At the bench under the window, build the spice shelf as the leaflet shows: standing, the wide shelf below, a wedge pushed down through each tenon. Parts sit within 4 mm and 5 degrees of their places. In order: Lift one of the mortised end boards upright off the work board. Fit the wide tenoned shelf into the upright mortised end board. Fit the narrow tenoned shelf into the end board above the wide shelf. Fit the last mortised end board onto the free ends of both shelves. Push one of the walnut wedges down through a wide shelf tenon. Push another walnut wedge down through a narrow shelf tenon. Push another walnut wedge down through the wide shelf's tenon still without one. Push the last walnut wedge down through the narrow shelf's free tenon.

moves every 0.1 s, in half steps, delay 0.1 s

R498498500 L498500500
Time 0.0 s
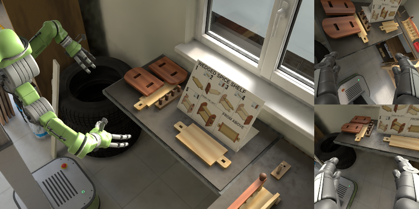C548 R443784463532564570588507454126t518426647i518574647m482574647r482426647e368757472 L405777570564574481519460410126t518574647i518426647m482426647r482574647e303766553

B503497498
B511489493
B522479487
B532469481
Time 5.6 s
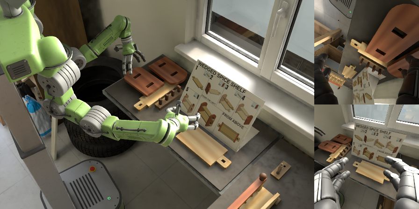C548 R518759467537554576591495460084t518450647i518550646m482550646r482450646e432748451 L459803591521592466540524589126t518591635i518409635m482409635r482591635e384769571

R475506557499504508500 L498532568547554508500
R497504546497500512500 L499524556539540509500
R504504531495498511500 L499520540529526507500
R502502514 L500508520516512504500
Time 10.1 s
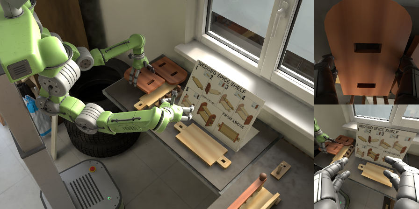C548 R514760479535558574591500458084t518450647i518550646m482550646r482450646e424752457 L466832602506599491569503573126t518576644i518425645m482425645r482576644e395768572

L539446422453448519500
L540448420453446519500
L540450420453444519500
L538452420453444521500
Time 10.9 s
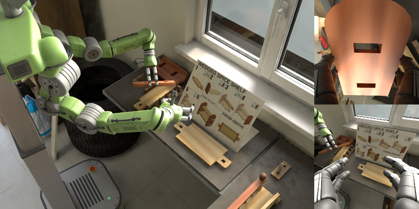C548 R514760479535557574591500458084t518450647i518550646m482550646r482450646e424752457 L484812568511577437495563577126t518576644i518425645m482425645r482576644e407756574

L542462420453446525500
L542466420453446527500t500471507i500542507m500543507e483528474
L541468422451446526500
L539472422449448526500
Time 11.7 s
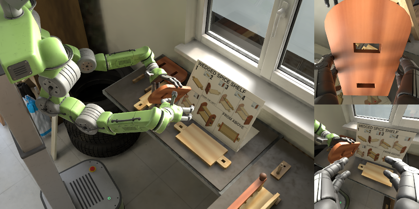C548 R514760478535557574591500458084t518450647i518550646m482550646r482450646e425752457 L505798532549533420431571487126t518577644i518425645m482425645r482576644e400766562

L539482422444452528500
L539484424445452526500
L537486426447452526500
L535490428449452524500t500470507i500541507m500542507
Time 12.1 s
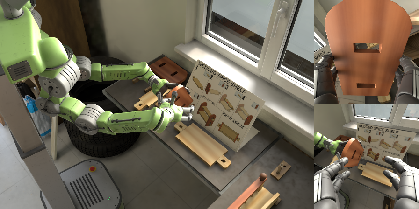C548 R514760478535557574591500458084t518450647i518550646m482550646r482450646e425752457 L515795516570516431432542440126t518576644i518425645m482425645r482576644e395770552

L532492431453452523500
L524494447462460518500
L515496461472470513500
L504496480485484506500
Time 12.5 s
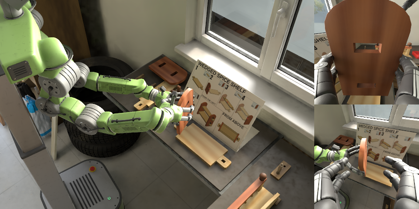C548 R514760478535557574591500458084t518450647i518550646m482550646r482450646e425752457 L523793503587509452452507413126t518576644i518425645m482425645r482576645e393771543

L499494494
hold
hold
Lt500469507i500540507m500542507
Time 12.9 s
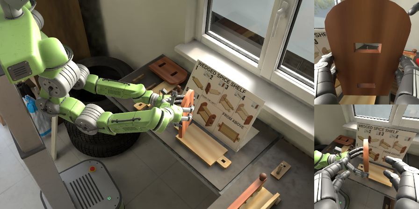C548 R514760479535557574591500458084t518450647i518550646m482550646r482450646e425752457 L524794501590509458458500409126t518576644i518425645m482425645r482576645e393771541

hold
hold
L496494500
L496494500
hold
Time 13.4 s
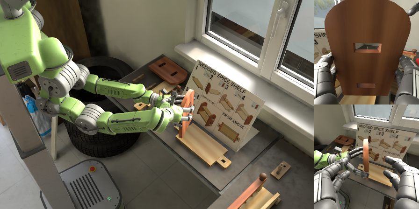C548 R514760478535557574591500458084t518450647i518550646m482550646r482450646e425752457 L524793501590508458458500409126t518576644i518424645m482425645r482576645e393771541

hold
R502508514t500506500i500494500m500494500r500506500
R509518529t500511500i500488500m500488500r500512500
R513524540t500511500i500487500m500487500r500513500
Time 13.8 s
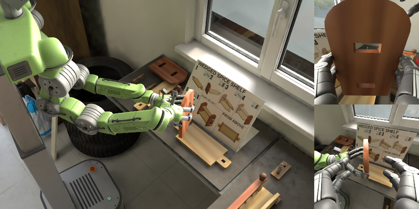C548 R515762480535558574591500458078t518453647i518547646m482547646r482453646e425752457 L524793501590508458458500409126t518576644i518424645m482425645r482576645e393771541

R515526540t500508500i500488500m500488500r500512500
R514526538500498498500t500507500i500488500m500488500r500512500
R512522534t500511500i500488500m500488500r500512500 Lt500468507i500540507m500541507
R509518529t500512500i500488500m500488500r500512500
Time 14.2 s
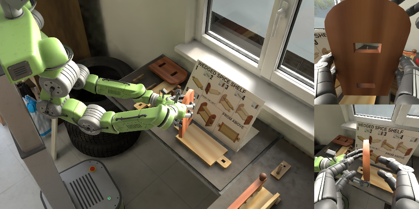C548 R519768489534557575591500459052t518465647i518533646m482533646r482467646e426755459 L524793501590508458458500409126t518576644i518424645m482425645r482576645e393771541

R507514523t500512500i500488500m500488500r500512500
R502508514t500512500i500488500m500488500r500512500
Rt500512500i500488500m500488500r500512500
Rt500509500i500493500m500493500r500507500
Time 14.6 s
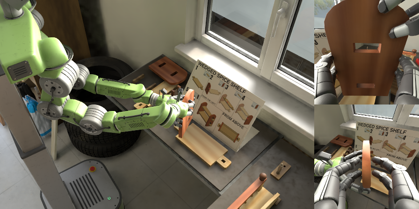C548 R521771493534557575591499459027t518478647i518520647m482520647r482480647e426757460 L524793501590508458458500409126t518575645i518424644m482424645r482575645e393771541

Rt500507497i500490496m500490496r500510496
Rt500514493i500478489m500478489r500523489
Rt500523487i500466479m500466479r500534479
Rt500524487i500465479m500465479r500536479 L498498502
Ri500466480m500466480r500535479
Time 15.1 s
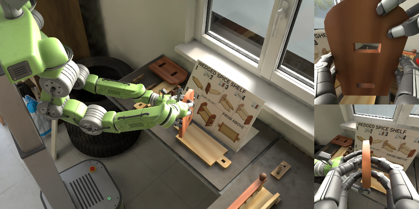C548 R521771493534557575591499459012t518486645i518514645m482514645r482486645e426757460 L524793500590508458458500409126t518576645i518424644m482424645r482575645e393771541

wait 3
L496498502t500474506i500532507m500533507r500464507
Lt500490503i500512504m500512504r500487504
L496498502t500501500i500500501m500500501r500501500
L491498505500500500500i500499500m500499500r500501500
L470500519506504501500t500502501i500499501m500499501r500501501
L446502534514512504500t500501500i500499500m500499500r500501500
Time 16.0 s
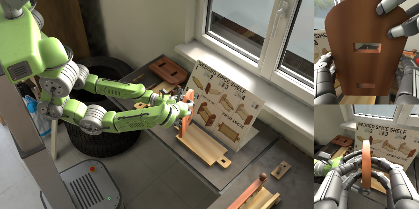C548 R521771493534557575591500459012t518486645i518514645m482513645r482486645e426757460 L524793501590508458458500409126t518578644i518421644m482421644r482578644e392771541

L438510549528526505500t500504498i500497498m500497498r500503498
L439516555541540507500t500507495i500493495m500493495r500507495
L442526562551546508500t500509494i500491494m500491494r500509494
L442530564555548509500i500493495m500493495
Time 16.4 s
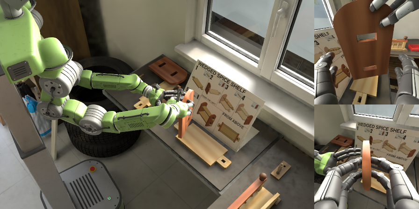C548 R520771493534557575591499459012t518486645i518514645m482514645r482486645e426757460 L514795508584518449446512416126t518581643i518420643m482420644r482580643e385770547

L442530562555548509500t500503498
L440530561555548509500i500499499m500499499
L438530563558548507500t500499500
L436528565558548507500
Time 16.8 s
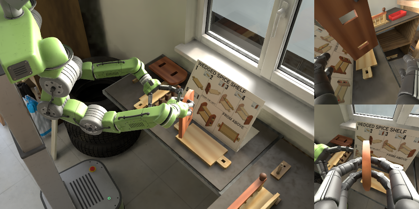C548 R521771493534557574591499459012t518486645i518514645m482514645r482486645e426757460 L500803522560549436420537453126t518588638i518412638m482413638r482587638e386767552

L436528563555550509500
L438528561555550511500
L441530559555550511500
L441530557553550510500
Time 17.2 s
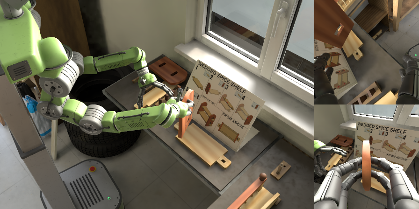C548 R520771493534557574591499459012t518486645i518514645m482514645r482486645e426757460 L486810535535576445409542500126t518587638i518412638m482412638r482588638e388763555

L441528557553550512500
L439528557553550512500
L441528553553548512500
L444528550553544512500
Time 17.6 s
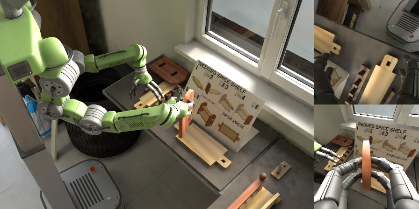C548 R521771493534557574591499459012t518486645i518514645m482514645r482486645e426757460 L474817547513594469415527545126t518587638i518412638m482412638r482588638e389762554

L455522541545536511500
L466516528533526510500
L480508516517514506500
hold
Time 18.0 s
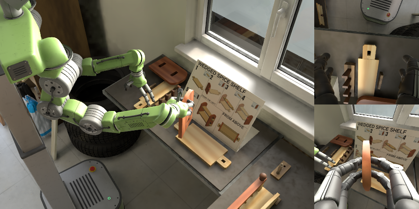C548 R520771493534557574591499459012t518486645i518514645m482514645r482486645e426757460 L464822557501600497429503570126t518587638i518412638m482412638r482588638e387763551

hold
hold
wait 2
L498502500
hold
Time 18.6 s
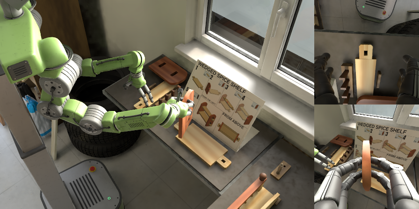C548 R521771493534557574591499459012t518486645i518514645m482514645r482486645e426757460 L463822557500600500430500572126t518587638i518412638m482412638r482588638e386764551

hold
hold
Re498490500 L496518502t500496503i500506504m500505504r500494504e498496500
L496538502500500498500t500490507i500511507m500511507r500488507e498504500
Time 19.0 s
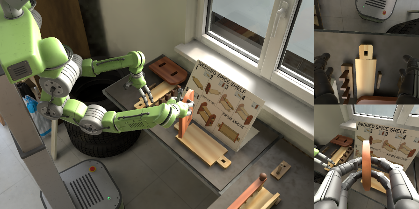C548 R521771493534557574591499459012t518486645i518514645m482514645r482486645e426757460 L464823557500600500430500572126t518587638i518412638m482412638r482588638e387764551

L498556502t500489507i500512508m500512508r500488508
L498566500t500490506i500512506m500513506r500488506
L500558500t500492503i500512503m500513503r500489503
L498544500t500493501i500513501m500513501r500487501
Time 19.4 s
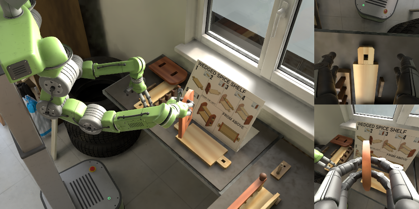C548 R520771493534557574591499459012t518486645i518514645m482514645r482486645e426756460 L464834557500600500430500572126t518576645i518423645m482424645r482576645e387766551

L496532500500498498500t500494500i500512500m500511500r500488500
L496524500t500495500i500512500m500511500r500489500
L498514500t500494500i500512500m500511500r500489500
Lt500490500i500512500m500511500r500489500
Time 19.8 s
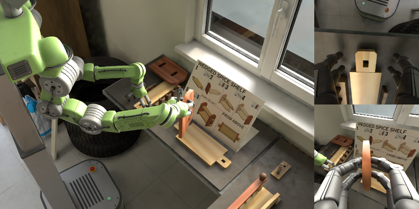C548 R521771493534557574591499459012t518486645i518514645m482514645r482486645e426756460 L464842557500600500430500571113t518568647i518439647m482439647r482561647e387767551

Lt500490500i500512500m500511500r500489500
Lt500490500i500511500m500511500r500489500
Lt500491500i500505500m500505500r500495500
Lt500491500i500504500m500505500r500495500
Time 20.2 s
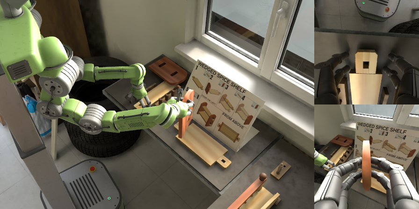C548 R521771493534557574591499459012t518486645i518514645m482514645r482486645e426756460 L464843557500600500430500571090t518558647i518452647m482451647r482550647e387768551

L496498502t500491500m500503500r500497500
Lt500490500i500504500m500505500r500495500
Lt500490500i500509500m500510500r500490500
Rt500522489 L498500500t500491500i500512500m500512500r500488500
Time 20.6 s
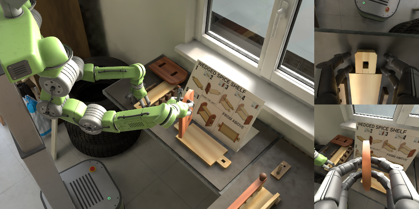C548 R521771493534557574591499459012t518486645i518514645m482514645r482486645e426756460 L464843557500600500430500571072t518545647i518457647m482457647r482543647e387768551

L498502500t500489500i500512500m500512500r500488500
Lt500488500i500512500m500512500r500488500
Lt500488500i500512500m500500499r500488500
Lt500495499i500505499m500506499r500494499
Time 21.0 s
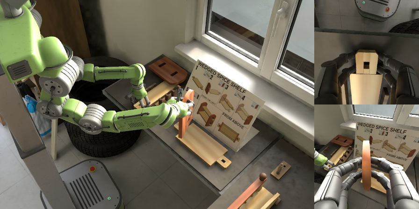C548 R521771493534557574591499459012t518486645i518514645m482513645r482486645e426756460 L464843557501600500430500571050t518534647i518468647m482468647r482532647e387768551

Lt500487495i500521493m500522493r500479493
Lt500478492i500536485m500537486r500466486
Lt500473490i500541482m500542482r500460482
Lt500473490m500540483
hold
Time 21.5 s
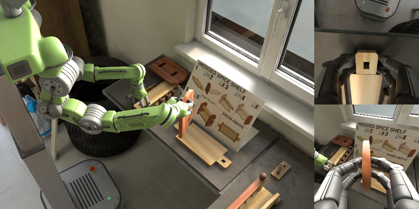C548 R521771493534557574591499459012t518486645i518514645m482513645r482486645e426756460 L464843557500600500430500571044t518530646i518470646m482470646r482530647e387768551

L496496500i500539483
L481496490
L465498476
L452500464
L445498457
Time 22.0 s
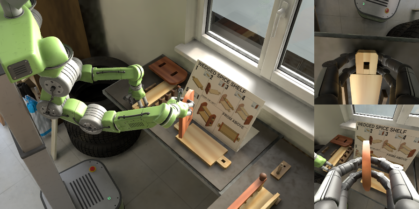C548 R521771493534557574591499459012t518486645i518514645m482513645r482486645e426756460 L461843555500600500430500571043t518530646i518470646m482470646r482529647e383769550

L441498455
L443498457
L450500464
L459500471
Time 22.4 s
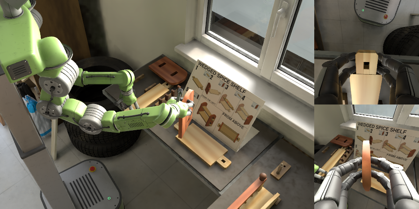C548 R520771493534557574591499459012t518486645i518514645m482513645r482486645e426756460 L449843546501600500430500571043t518530646i518470646m482470646r482529647e372771548

L476498485
L491498495
hold
hold
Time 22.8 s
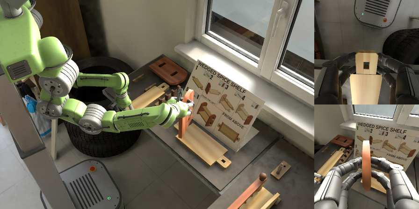C548 R520771493534557574591499459012t518486645i518514645m482513645r482486645e426756460 L444843542501600500430500571043t518530646i518470646m482470646r482529647e367771547

Lt500479493i500533488m500533488r500467487
L496496502t500492498i500513497m500513497r500487497
Lt500501500i500499500m500500501r500500501
L498492500t500501500m500499500r500501500
L500468500500502500500t500501500i500498500m500498500r500501500
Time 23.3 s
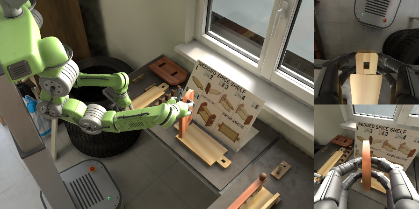C548 R521771493534557574591499459012t518486645i518514645m482513645r482486645e426756460 L444843542501600500430500571046t518531646i518470647m482469647r482531647e367771547

L508442503500510500500t500502500i500498500m500498499r500501499
L541440513500542500500t500505500i500495500m500496500r500505500
L576452525500574500500t500510500i500490500m500490500r500511500
L595462531502590502500t500515500i500485500m500486500r500516500
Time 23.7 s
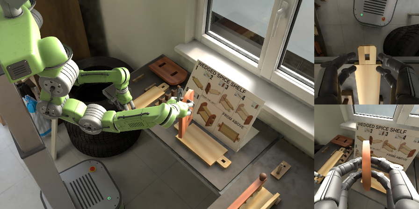C548 R520771493534557574591499459012t518486645i518514645m482513645r482486645e426756460 L448834543501600500440501580051t518534646i518467647m482466646r482533647e370769547

L597466532502592502500t500517500i500482500m500482500r500518499
L595466531500592500500t500518500i500481500m500481500r500518499
L589466531500590498500t500515501i500481500m500481500r500519500
L572470525500574498500t500519500i500482500m500481500r500519500
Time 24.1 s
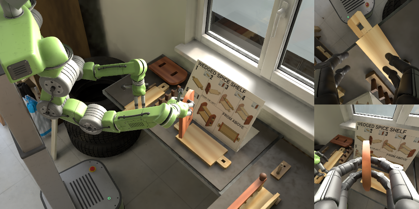C548 R521771493534557574591499459012t518486645i518514645m482513645r482486645e426756461 L468827549499600500502500600089t518553647i518448647m482448647r482552647e391763549

L550478518500554498500t500516499i500482498m500482498r500519498
L525488509500530498500t500519495i500482495m500482495r500518495
L508496503t500514494i500485494m500485494r500515494
Lt500507496i500490495m500490495
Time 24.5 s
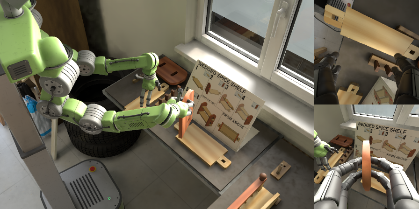C548 R521771493534557574591499459012t518486645i518514645m482513645r482486645e426756461 L480822553499600500541501591126t518572646i518428646m482428646r482572646e403758550

Lt500505497r500505497
L496498500
Lt500502499
B503498496
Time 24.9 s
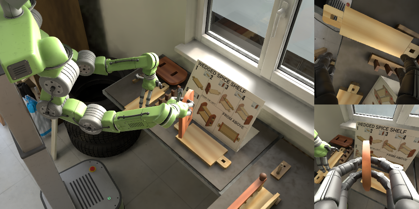C548 R520771493534557574591499459012t518486645i518514645m482513645r482486645e426756461 L481822553500600500543500590126t518585640i518416641m482416641r482584641e403758550

B511492485
B523485471
B533477457
R513506495 B540471447
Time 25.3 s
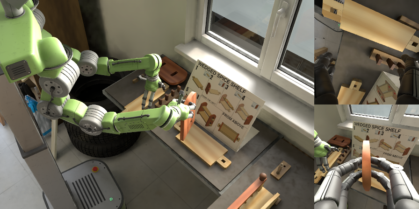C548 R524769486538557573589499455012t518486645i518514645m482513645r482486645e430756458 L487821548501600500546500589126t518585640i518416641m482416641r482585640e411758548

B545467439
B548466436
B547466437
B543469442
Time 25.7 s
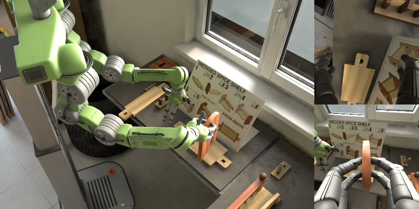C548 R542771461548558567582499442012t518486645i518514645m482513645r482486645e445756444 L515822528500600500559500581126t518585640i518416641m482416641r482585640e442758537

B537473450
B528480462
B517487476
B507495490
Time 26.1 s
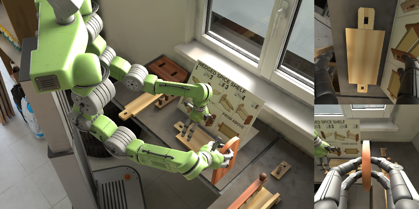C548 R556771427558557558570500429012t518486645i518514645m482513645r482486645e456756431 L541823498499600501572500570126t518585640i518416641m482416641r482585640e466758523

hold
hold
hold
hold
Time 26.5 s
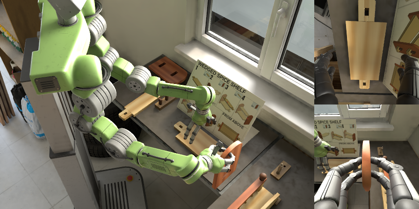C548 R556770424560557556569499428012t518486645i518514645m482513645r482486645e456756430 L542822496500600500573500568126t518585640i518416641m482416641r482585640e468758521

hold
hold
hold
hold
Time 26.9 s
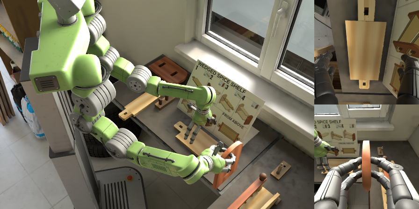C548 R557771424559557557569500428012t518486645i518514645m482513645r482486645e457756429 L543822495500600500573500568126t518585640i518416641m482416641r482585640e469758521

hold
L496500502
L498518498
L501540494
